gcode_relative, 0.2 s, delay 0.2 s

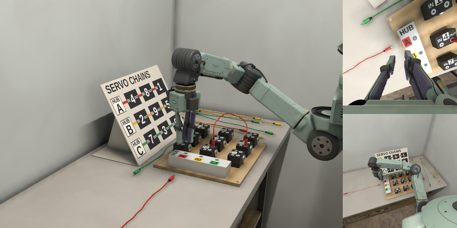R 638 293 135, -1 0 -100, -48 -88 0, 22. Base. Camera 175 1448 604, 38 -87 -30, -91 -41 3

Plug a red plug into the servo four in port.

G91 G1 X3.3 Y8.9 Z-6.9 A-0.1 B0.0 C-7.0 S21.6
